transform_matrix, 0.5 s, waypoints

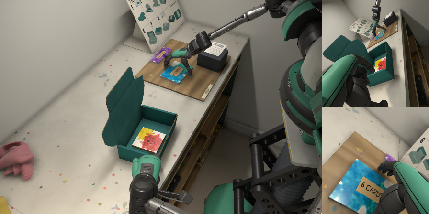R 459 -473 31, 1 0 -100, 92 -38 1, 96, tips 15 -21 118, 21 115 119, 4 116 120, -13 116 117, -28 113 96. L 455 212 151, 4 -32 -95, -7 95 -32, 45, tips 15 -6 122, 15 -88 122, 6 -44 74, -10 -40 66, -22 -39 60. Base. Camera 373 690 906, 10 -71 -70, -99 -16 2
right matrix: 0.381 0.925 0.013 0.459 0.925 -0.381 0.000 -0.473 0.005 0.012 -1.000 0.031; gripper: 0.096; thumb: 0.015 -0.021 0.118; index: 0.021 0.115 0.119; middle: 0.004 0.116 0.120; ring: -0.013 0.116 0.117; little: -0.028 0.113 0.096
left matrix: -0.996 -0.075 0.039 0.455 -0.083 0.945 -0.316 0.212 -0.013 -0.318 -0.948 0.151; gripper: 0.045; thumb: 0.015 -0.006 0.122; index: 0.015 -0.088 0.122; middle: 0.006 -0.044 0.074; ring: -0.010 -0.040 0.066; little: -0.022 -0.039 0.060
base: 0.000 0.000 0.000

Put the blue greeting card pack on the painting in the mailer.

right matrix: 0.381 0.924 0.017 0.460 0.925 -0.381 -0.002 -0.473 0.004 0.017 -1.000 0.020; thumb: 0.015 -0.022 0.118; middle: 0.004 0.115 0.121; ring: -0.013 0.115 0.117; little: -0.028 0.112 0.096
left matrix: -0.996 -0.075 0.038 0.455 -0.083 0.945 -0.316 0.212 -0.013 -0.318 -0.948 0.151; thumb: 0.015 -0.005 0.121; index: 0.015 -0.088 0.123; ring: -0.009 -0.040 0.066
